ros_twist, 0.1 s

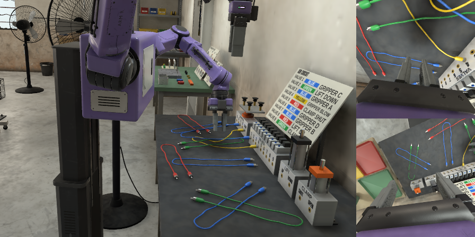R 391 -163 459, 0 0 -100, 0 100 0, 94. L 395 219 104, 5 -30 -95, 99 16 0, 24. Base. Camera 305 -1079 541, -6 95 -30, 100 8 5

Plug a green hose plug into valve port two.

right_twist: {linear: {x: 0.000, y: 0.000, z: 0.000}, angular: {x: 0.00, y: 0.00, z: 0.00}}
right_gripper: {position: 0.094}
left_twist: {linear: {x: -0.047, y: 0.000, z: -0.003}, angular: {x: 0.00, y: -0.02, z: -0.68}}
left_gripper: {position: 0.024}
cmd_vel: {linear: {x: 0.000, y: 0.000}, angular: {z: 0.00}}
